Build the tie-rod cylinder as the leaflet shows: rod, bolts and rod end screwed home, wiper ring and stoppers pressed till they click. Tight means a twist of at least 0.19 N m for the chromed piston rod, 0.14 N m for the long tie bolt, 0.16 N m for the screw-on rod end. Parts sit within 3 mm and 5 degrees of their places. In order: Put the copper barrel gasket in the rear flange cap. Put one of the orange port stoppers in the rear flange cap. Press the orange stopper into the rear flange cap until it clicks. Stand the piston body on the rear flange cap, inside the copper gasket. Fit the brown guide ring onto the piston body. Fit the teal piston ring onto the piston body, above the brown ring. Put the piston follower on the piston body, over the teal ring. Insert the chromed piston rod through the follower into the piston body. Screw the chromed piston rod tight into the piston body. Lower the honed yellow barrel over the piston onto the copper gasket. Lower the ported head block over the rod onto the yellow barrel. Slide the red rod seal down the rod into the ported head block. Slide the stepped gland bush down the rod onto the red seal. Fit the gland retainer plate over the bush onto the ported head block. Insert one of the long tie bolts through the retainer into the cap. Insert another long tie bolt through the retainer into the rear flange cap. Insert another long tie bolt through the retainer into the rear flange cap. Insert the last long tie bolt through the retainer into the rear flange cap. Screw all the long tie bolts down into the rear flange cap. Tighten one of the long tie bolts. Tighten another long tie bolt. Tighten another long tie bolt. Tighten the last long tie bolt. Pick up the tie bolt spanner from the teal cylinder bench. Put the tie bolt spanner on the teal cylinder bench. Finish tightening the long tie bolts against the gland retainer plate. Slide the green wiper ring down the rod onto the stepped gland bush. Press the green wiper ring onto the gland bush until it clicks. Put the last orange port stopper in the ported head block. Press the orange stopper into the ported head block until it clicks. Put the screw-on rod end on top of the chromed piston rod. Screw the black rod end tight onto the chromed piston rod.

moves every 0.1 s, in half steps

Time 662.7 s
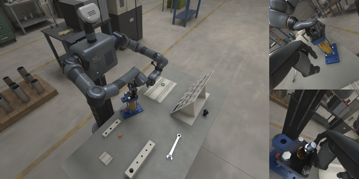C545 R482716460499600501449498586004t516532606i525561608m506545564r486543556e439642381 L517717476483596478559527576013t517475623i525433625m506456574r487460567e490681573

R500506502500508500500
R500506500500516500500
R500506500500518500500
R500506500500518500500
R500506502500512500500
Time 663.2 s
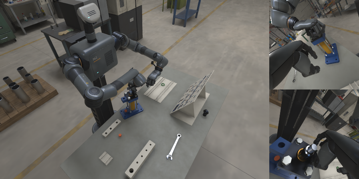C545 R482716459499600501459498591004t516532606i525561608m506545564r486543556e437642379 L517717476483596478559528576013t517475623i525433625m506456574r487460567e490681573

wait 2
R500504502t503510496i499490495
R500502502t501504499i500496499
R500498502t500499500i500501500
R500496502500496500500t500499500
R501496504500468500500t500499500i500501500e524498518
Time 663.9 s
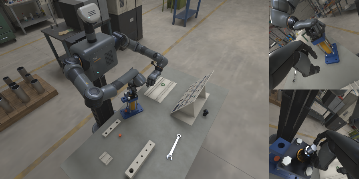C545 R482715460499600501460498591007t516530607i525563609m506545564r486543556e437642378 L517717476483596478559528576013t517475623i525433625m506456574r487460567e490681573

R499498504500440500500
R499498504500428500500
R498498502500426500500e550502549
R498500500500426500500m500500501r500500501
R498500498498426500500t501499500i500501500m500499505r500499505
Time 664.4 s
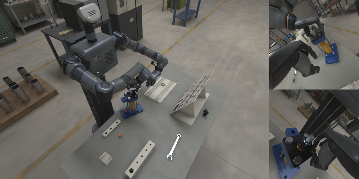C545 R482715460498600501410498543007t516530607i525563609m506545564r486543557e448643390 L517717476483596478559528576013t517475623i525433625m506456574r487460567e490681573

R498500498498424500500e541494551
R498500500498430500500m500499505r500498504
R498502500500458500500r500499502 L500500500
R500504500500486500500
R500504498
